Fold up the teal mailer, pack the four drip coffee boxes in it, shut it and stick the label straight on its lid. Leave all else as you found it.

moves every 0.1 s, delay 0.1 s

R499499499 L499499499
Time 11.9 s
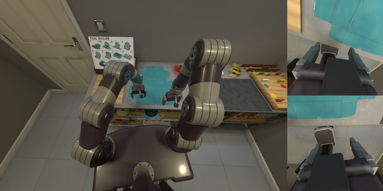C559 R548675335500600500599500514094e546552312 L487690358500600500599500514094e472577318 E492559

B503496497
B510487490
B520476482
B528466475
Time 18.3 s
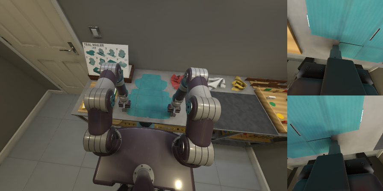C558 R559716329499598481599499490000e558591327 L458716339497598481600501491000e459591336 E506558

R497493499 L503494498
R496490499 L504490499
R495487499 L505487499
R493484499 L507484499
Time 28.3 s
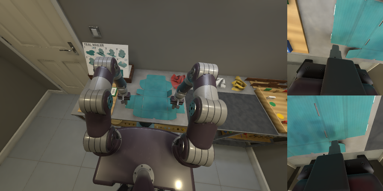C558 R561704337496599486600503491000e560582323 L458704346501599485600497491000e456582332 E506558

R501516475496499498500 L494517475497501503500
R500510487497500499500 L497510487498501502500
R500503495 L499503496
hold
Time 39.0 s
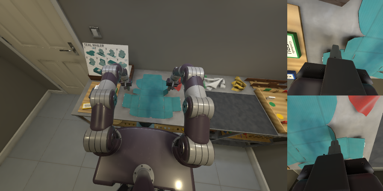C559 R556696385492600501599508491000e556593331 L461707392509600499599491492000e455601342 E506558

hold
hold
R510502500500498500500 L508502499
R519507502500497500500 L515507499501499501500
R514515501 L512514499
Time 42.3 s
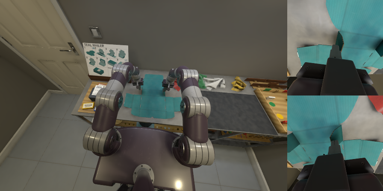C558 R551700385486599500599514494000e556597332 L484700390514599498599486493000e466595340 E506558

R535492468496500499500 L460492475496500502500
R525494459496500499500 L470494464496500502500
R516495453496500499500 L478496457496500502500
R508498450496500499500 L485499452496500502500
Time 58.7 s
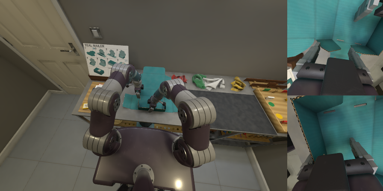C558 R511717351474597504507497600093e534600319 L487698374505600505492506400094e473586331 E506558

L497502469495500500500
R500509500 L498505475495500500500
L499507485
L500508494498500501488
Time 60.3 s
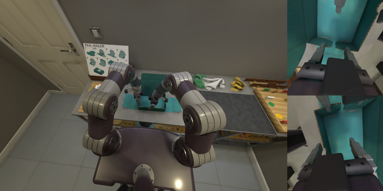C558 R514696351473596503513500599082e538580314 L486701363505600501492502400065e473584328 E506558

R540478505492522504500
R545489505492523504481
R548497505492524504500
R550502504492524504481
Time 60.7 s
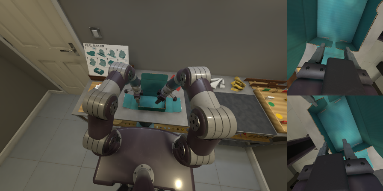C558 R531688352468595503544512589044e552576314 L486701363505600501492502400065e473584328 E506558

R550505503492524503500
R550507502492524503483
R549510501493523504500
R548512500493524503494
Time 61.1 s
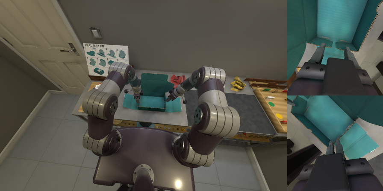C558 R556691353462592505574527562006e567580315 L486701363505600501492502400065e473584328 E506558

R547512498492524503500
R547512498493524503500
R547515498493524503500
R545520499493524503500
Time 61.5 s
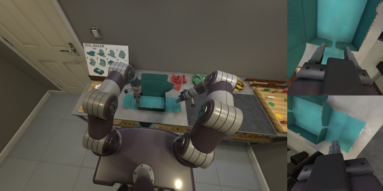C558 R574695352460591509587536533000e581587314 L486701363505600501492502400065e473584328 E506558

R541527499493524503500
R535531499493522503500
R520521500496514502500
R506507501
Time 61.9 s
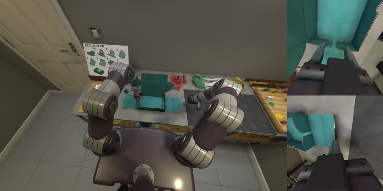C558 R590707352458590513590543499000e591598313 L486701363505600501493502400065e472584328 E506558

L499510501
hold
hold
R500501501
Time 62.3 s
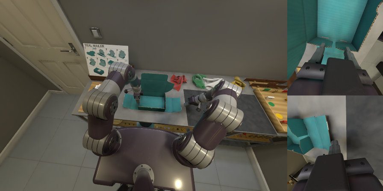C558 R591707352458590513591542498000e591598313 L486701363505600501493502400065e473584328 E506558

R499510503499501498500
R497526506498501495500
R492528506
R486514504500500500500
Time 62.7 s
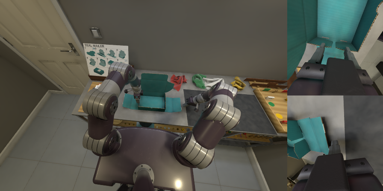C558 R589715353462592512592539497000e590604316 L486701363505600501493502400065e473584328 E506558

R483500503501499505500
R484492502501499510500
R485490501501499512514
R483490501501499514509
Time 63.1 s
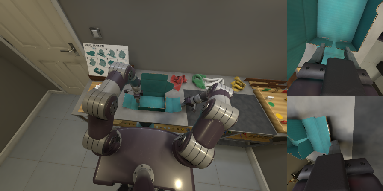C558 R583713354451586513587550498013e590606316 L486701363505600501493502400065e472584328 E506558

R481492503501499513511
R478495504501499511500
R473497503500499509520
R468497502499499508500
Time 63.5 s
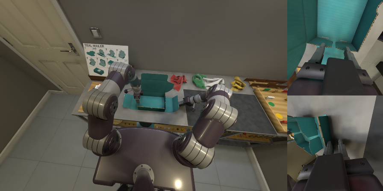C558 R573710354437577513577563500042e589608317 L486701363505600501493502400065e472584328 E506558

R469498500499499507515
R474500500500499506500
R478501500499499504506
R479500500
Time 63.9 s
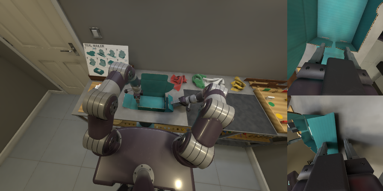C558 R562710354431571511572570500062e586609319 L486701363505600501492502400065e472584328 E506558

R482495500499500501500
R485487497
R487483495
R486483494
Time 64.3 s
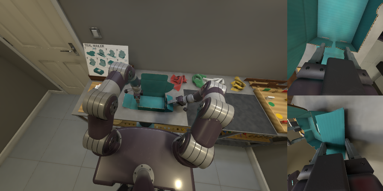C558 R556705353430571511571570499063e582603319 L486701363505600501492501400065e472584328 E506558

R484485493499499499505
R482487490499500497500
R481491489498500495494
R481496488495500492500
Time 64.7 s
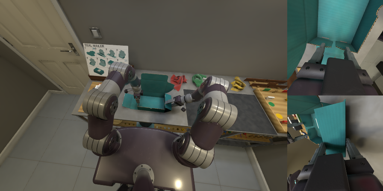C558 R548699348435575509576565497062e577594318 L486701363505600501492501400065e473584328 E506558

R481499491493500489491
R479501496494500486500
R483503499493499485490
R491504499490499485500
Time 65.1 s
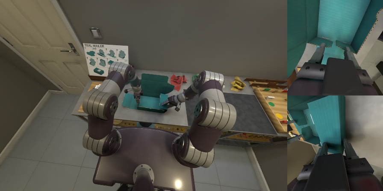C558 R542700345450587502586550492045e565586320 L486701363505600501492501400065e473584328 E506558

R496505500488499485500
R498506502487498486500e488499507 Le502506507
R498508502487497486500
R499510502487497485500
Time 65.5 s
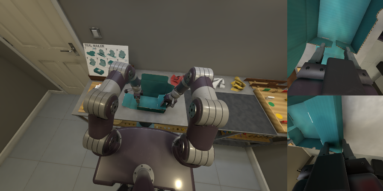C558 R541702345470594484595528488044e555586324 L486701363505600501492501400065e473584329 E506558

R499511502487497485503
R500513501486496486497
R500513501486496488500
R501515501487496490497
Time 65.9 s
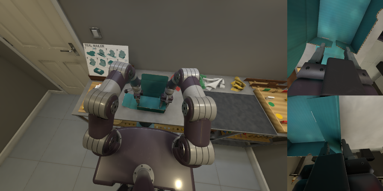C558 R541707345491593464599506490042e547595330 L486701363505600501492501400065e473584329 E506558

R502514501491497494500
R502511500496498497500
R504507500499499499492
R506502500500500500495
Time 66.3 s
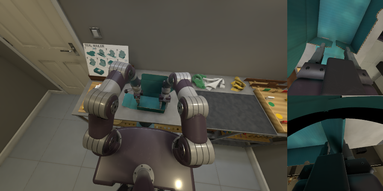C558 R542711345497590456600499493032e545602333 L486701363505600501492501400065e473584329 E506558

R507501500500500500490
R509501500500500500487
R508500499500500499472
hold
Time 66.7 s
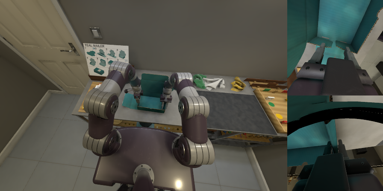C558 R544712345496590457600500491016e548602332 L487701363505600501493501400065e473584328 E506558

hold
R503499499499498499500
hold
hold
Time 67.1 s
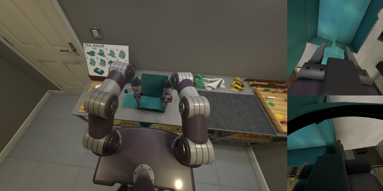C558 R545711345497590457600499490014e548602332 L487701362505600501493501400065e473584328 E506558

hold
hold
hold
hold
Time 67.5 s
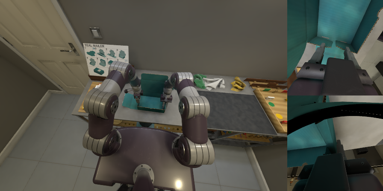C558 R545711345497590457600499490014e548602332 L486701362505600501493501400065e473584328 E506558

hold
hold
hold
hold
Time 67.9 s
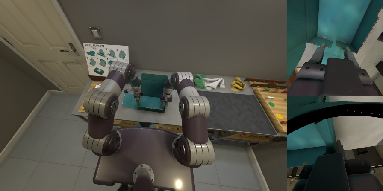C558 R545711345497591458600499490013e548602332 L486701363505600501493501400064e473584328 E506558

hold
hold
hold
hold
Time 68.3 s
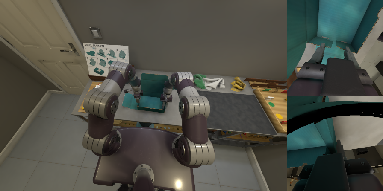C558 R545711345497591458600499490013e548602332 L486701362505600501493501400064e473584328 E506558

R499500498497500501506
R497502498496502501500
R497505498497502501500
R498507499
